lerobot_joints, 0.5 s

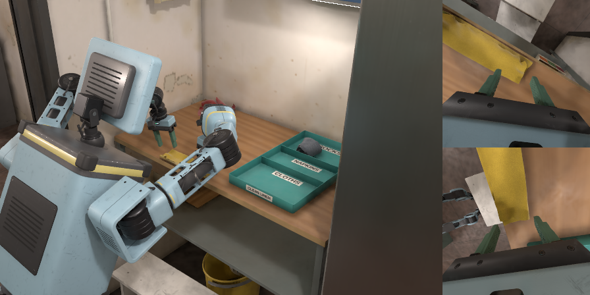R joints 136 10 -107 66 -65 82 -38, 596 -37 61, -3 8 -100, 100 0 -3, 72. L joints 146 36 -117 91 -69 68 -118, 586 190 65, 13 -14 -98, -23 96 -17, 62. Torso joints 369. Base. Camera -555 -1113 969, 66 58 -47, 66 -75 0
{"right_j1.pos": 136.5, "right_j2.pos": 9.8, "right_j3.pos": -107.1, "right_j4.pos": 65.6, "right_j5.pos": -64.7, "right_j6.pos": 81.8, "right_j7.pos": -37.9, "right_grip.pos": 66, "left_j1.pos": 146.2, "left_j2.pos": 35.8, "left_j3.pos": -117.3, "left_j4.pos": 90.6, "left_j5.pos": -68.8, "left_j6.pos": 68.3, "left_j7.pos": -118.1, "left_grip.pos": 56, "t1.pos": 369.2, "forward.pos": 0.0, "left.pos": 0.0, "turn_left.pos": 0.0}

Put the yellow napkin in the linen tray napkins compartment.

{"right_j1.pos": 138.1, "right_j2.pos": 10.9, "right_j3.pos": -108.0, "right_j4.pos": 71.5, "right_j5.pos": -68.2, "right_j6.pos": 77.6, "right_j7.pos": -33.5, "right_grip.pos": 78, "left_j1.pos": 147.6, "left_j2.pos": 35.2, "left_j3.pos": -119.2, "left_j4.pos": 92.3, "left_j5.pos": -70.6, "left_j6.pos": 65.7, "left_j7.pos": -95.3, "left_grip.pos": 72, "t1.pos": 369.2, "forward.pos": 0.0, "left.pos": -0.1, "turn_left.pos": 0.0}
